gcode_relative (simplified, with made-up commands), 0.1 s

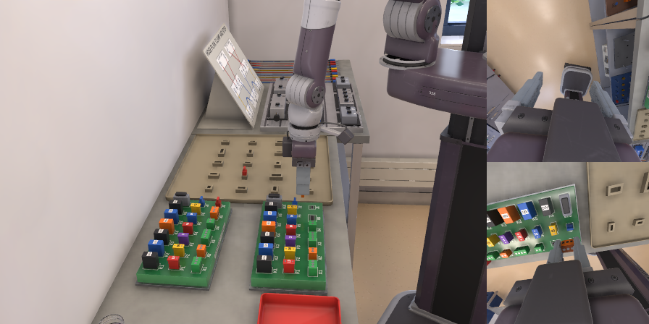R 390 -283 93, 0 -1 -100, -87 -49 1, 24. L 523 195 193, 0 0 -100, 0 -100 0, 94. Base. Camera 1205 176 644, -70 -54 -46, -59 81 -4

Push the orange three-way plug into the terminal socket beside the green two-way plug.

T1 G91 G1 X5.2 Y9.9 Z-5.8 A0.0 B0.0 C0.0 S0.0
